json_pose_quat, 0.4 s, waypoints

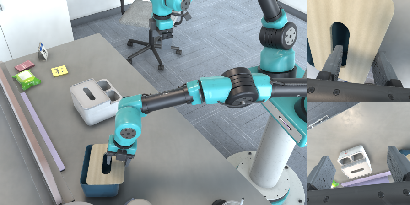R 612 -200 1109, 0 0 -100, 0 100 0, 94. L 896 124 860, 23 -8 -97, -92 31 -24, 55. Camera 1012 817 1777, -25 -69 -68, -94 34 0
{"right": {"position": [0.612, -0.200, 1.109], "rotation": [0.000, 0.000, 1.000, 0.000], "gripper": 0.094}, "left": {"position": [0.896, 0.124, 0.860], "rotation": [0.071, -0.578, 0.807, -0.100], "gripper": 0.055}}

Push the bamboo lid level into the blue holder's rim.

{"left": {"position": [0.900, 0.123, 0.861], "rotation": [0.078, -0.577, 0.806, -0.109]}}
